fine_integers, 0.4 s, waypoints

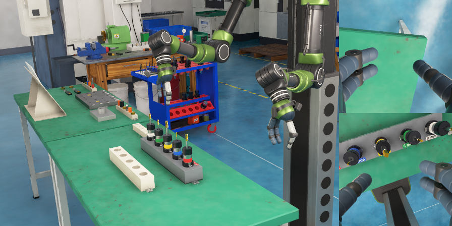R 627 -52 296, -4 -20 -98, -19 -96 20, 60, tips 0 -39 146, 12 37 147, -12 38 147. L 424 442 205, 0 0 -100, 1 100 0, 44, tips 0 31 145, 12 -30 147, -12 -30 147. Base. Camera 1397 1587 781, -41 -86 -29, -89 45 -6
62690,-5245,29632,29228,-2793,-309,5982,0,-3921,14582,1152,3744,14650,-1152,3799,14659,42379,44246,20520,116,31414,24,4388,0,3109,14542,1151,-2985,14701,-1152,-2993,14680,0,0,0

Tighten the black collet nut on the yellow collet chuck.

done
